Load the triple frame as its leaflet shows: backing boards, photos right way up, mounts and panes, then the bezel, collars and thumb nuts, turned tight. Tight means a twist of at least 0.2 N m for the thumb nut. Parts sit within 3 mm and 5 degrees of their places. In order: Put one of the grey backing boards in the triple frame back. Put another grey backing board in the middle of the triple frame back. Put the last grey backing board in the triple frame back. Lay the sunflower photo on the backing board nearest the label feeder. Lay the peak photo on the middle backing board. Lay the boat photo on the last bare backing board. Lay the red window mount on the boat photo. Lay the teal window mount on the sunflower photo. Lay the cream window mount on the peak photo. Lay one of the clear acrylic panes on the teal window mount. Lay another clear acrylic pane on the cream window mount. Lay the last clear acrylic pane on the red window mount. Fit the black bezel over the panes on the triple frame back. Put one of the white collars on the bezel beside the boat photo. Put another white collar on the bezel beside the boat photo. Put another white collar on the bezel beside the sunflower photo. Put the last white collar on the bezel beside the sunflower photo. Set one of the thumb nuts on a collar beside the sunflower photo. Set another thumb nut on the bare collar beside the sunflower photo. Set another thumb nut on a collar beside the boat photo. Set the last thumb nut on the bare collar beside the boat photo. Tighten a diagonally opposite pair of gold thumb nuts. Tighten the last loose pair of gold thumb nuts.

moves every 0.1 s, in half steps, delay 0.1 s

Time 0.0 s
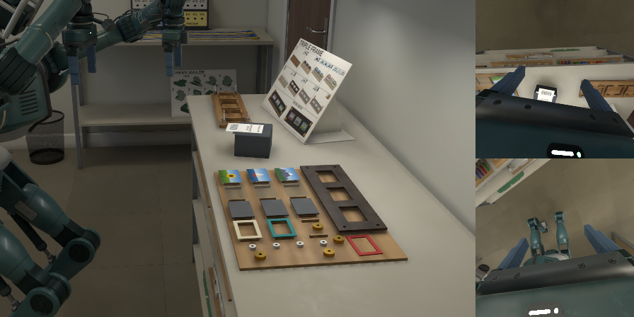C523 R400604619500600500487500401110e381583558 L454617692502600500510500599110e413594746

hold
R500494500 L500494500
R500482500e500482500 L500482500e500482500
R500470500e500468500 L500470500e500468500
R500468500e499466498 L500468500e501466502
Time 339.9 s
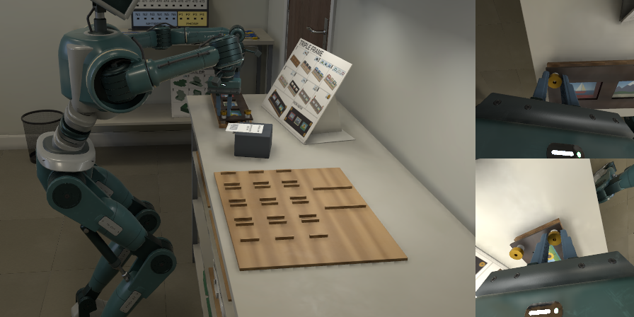C523 R491667742500600501402500519024e494594665 L503669828498600500478500402024e428616820

R496498497498612501500 L500498500500612500500
R496498497498612501500 L501498502500610500500
R497498499500612500500 L501500502502612499500
R499498498500610500500 L499500503502612499500
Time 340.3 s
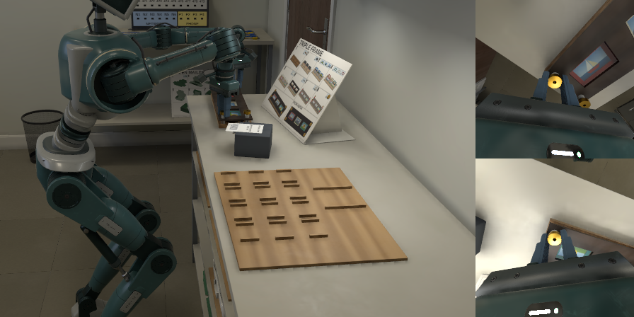C523 R493667742500600500446500584024e492590667 L504669827499600501414500448024e428616820

R496498497500612500500 L499500503500612500500
R496498497498612501500 L499498503500612500500
R497496499498610501500e485472510 L499498503500610500500
R499496498500610500500 L499498503502612499500
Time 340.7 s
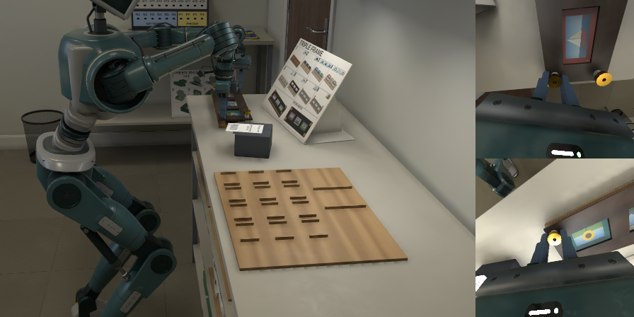C523 R496667740500600500524500597024e491585668 L504669827500600502404500527024e428616820

R500496500500612500500 L499498503502610499500
R500496500500612500500 L499498503500612500500
R501498502500604500514 L499498503500604500514
R501498502500568500508 L498498501500566500508
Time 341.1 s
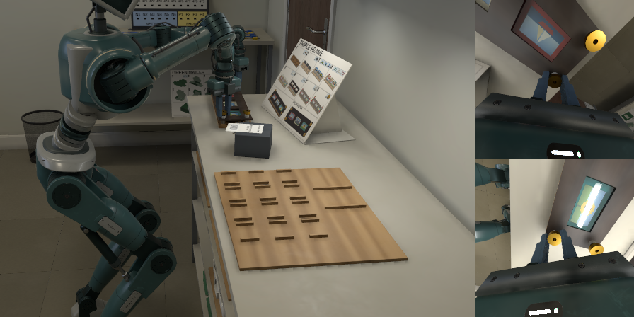C523 R496667737500600500586500551024e487580670 L503669827502600501452500588025e428616820

R500498500 L500500500500526500500
hold
hold
hold
hold
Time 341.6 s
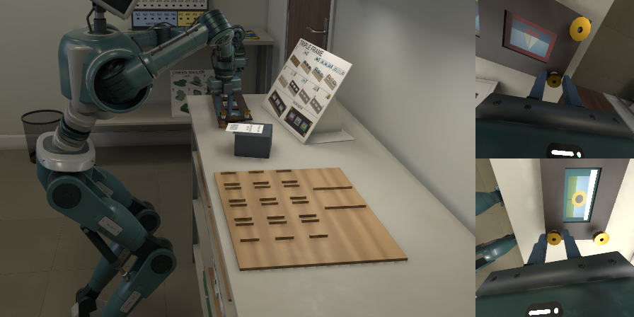C523 R496667737500600500595500532032e486578672 L503669827502600501470500596032e428616820

hold
R500502500
hold
R500502500
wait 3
R500500500500456500500 L500500500500456500500
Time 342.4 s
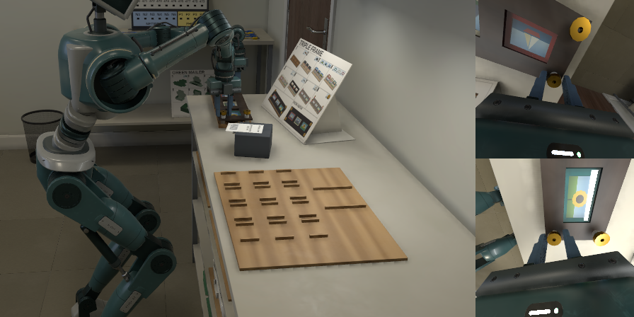C523 R496667737500600500595500533032e486578672 L503669827502600501470500595032e428616820

R499500498500410500500 L500500500500412500500
R499500498500390500500 L500500500500390500500
R498500501500388500500 L500500500500388500500
R499500503500390500500 L500500500500388500500e498494501
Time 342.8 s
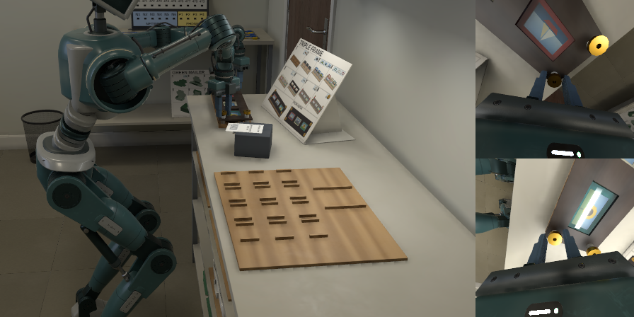C523 R496667738500600500567500575032e489582670 L503669827501600501428500569032e428616820

R501502502500388500500e511520494 L500502500500388500500
R502500499500388500500 L500500500500388500500
R502500499500390500500 L500502500500390500500
R500500500500388500500 L500502500500388500500
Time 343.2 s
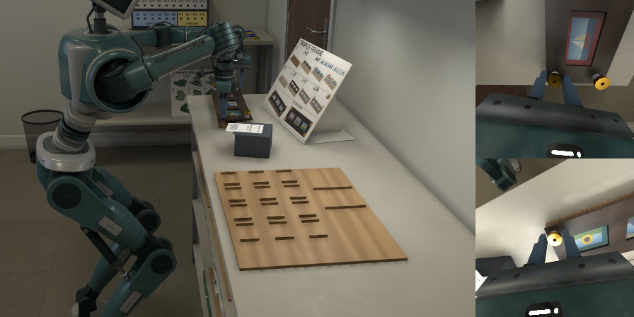C523 R495667741500600500492500600032e491586668 L504669827500600502400500496032e428615820

R500500500500388500500 L502500499500388500500
R499500498500388500500 L500498500500388500500
R501500497500390500500 L500498500500388500500
R500500500500388500500e504512495 L500500500500388500500
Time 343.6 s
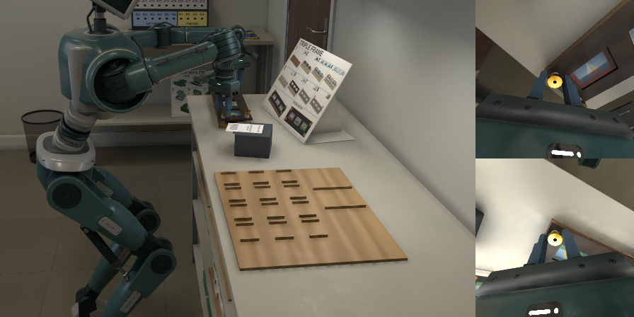C523 R492667742500600500423500563032e493591666 L504669828498600501434500425032e428616820

R501500502500388500500 L501500502500388500500
R499500503500388500500 L500500500500388500500
R500500500500390500500 L500500500500390500500
R500500500500388500500 L500500500500388500500
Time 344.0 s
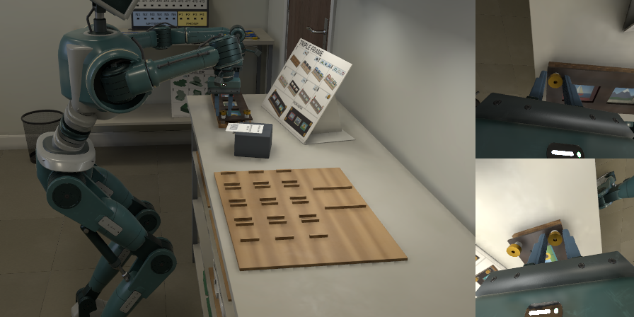C523 R489667741500600500401500488032e494595666 L503669828498600499509500400032e428616819

R500502500500388500500 L500500500500388500500
R500502500500388500500 L500500500500388500500
R500500500500388500500e503508496 L500500500500388500500
R500500500500388500500 L498500501500388500500
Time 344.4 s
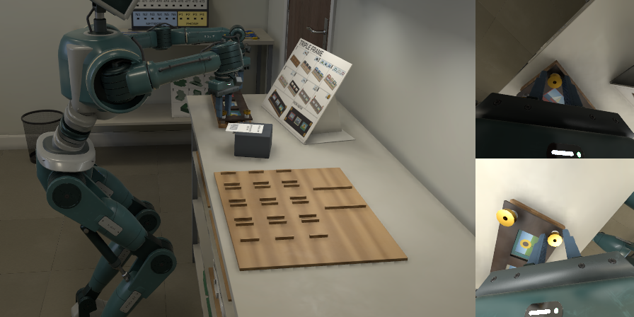C523 R489667738500600500440501420032e495598665 L503669828499600498578500438032e428617819

R499498498500390500500 L497500499500390500500
R499500498498390501500 L500500500500390500500
R500500500498388501500 L500500500500388500500
R501500502500388500500 L500500500500388500500
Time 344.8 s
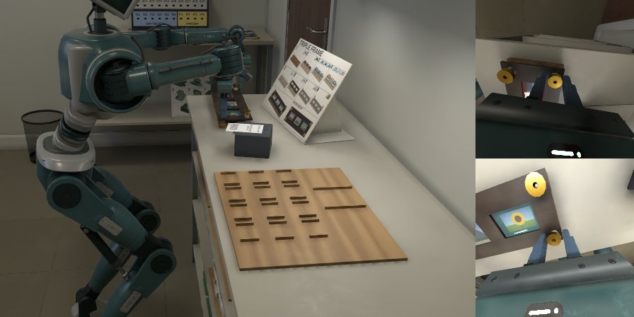C523 R490667735500600500517500401032e496601664 L502669828501600498599500513032e428617820

R501500502500390500500 L500498500500390500500
R500500500500390500500e500502500 L500498500500390500500
R500500500500396500500 L500500500500394500500e500498500
R500498500500434500500 L499502498500434500500
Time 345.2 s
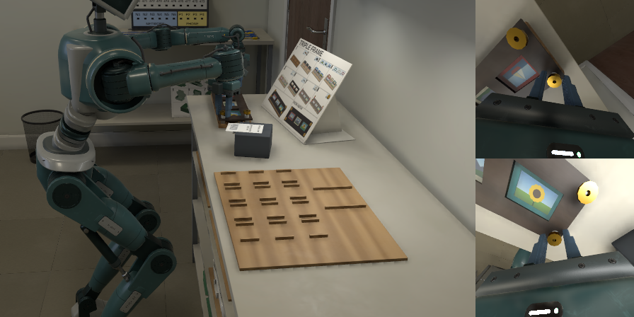C523 R493667735500600500583500444032e496603664 L502668827502600499559499581032e428618820

R500500500500474500500 L502500499500474500500
hold
R500500500500500500487 L500500500500500500487
hold
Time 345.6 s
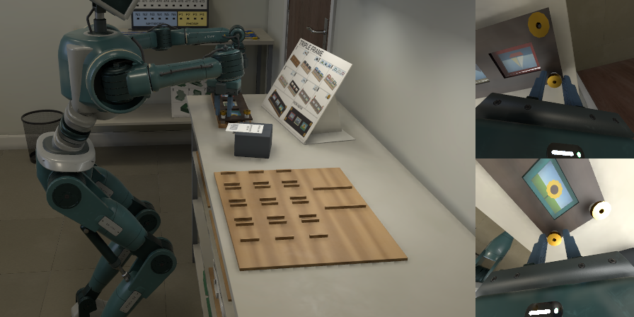C523 R494667735500600500596500471032e496603664 L503669827502600500532499595032e428617819

R500500500
hold
hold
R502500499500500500493 L500500500500500500493
R502500499500500500504
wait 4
R502500499500544500500 L500500500500546500500
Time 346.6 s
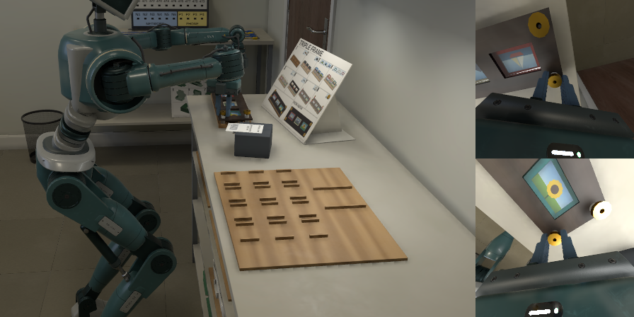C523 R494667735499600500596501471024e496603664 L503669827502600500532499595024e428617820

R502500499500590500500 L498500501500590500500
R502502499500612500500 L498500501500610500500
R502502499500612500500 L500500500500610500504
R502502499500614500500 L499500498500612500500
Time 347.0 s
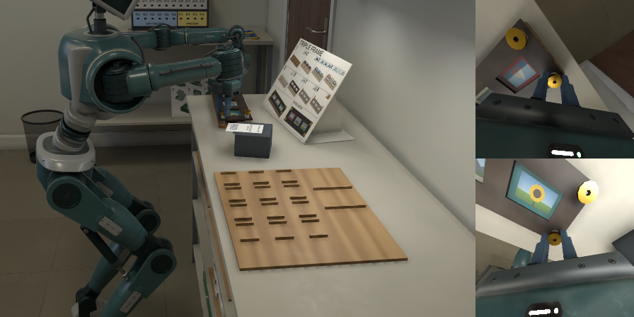C523 R492667735499600500570501428024e496602664 L502669827502600499574499567024e428617820

R502500499500614500500e497486504 L499500498501612502500
R502500499500612500500 L497500499501612502500
R502502499500612500500 L497500499500612500500
R500502500500614500500 L497500499500612500500
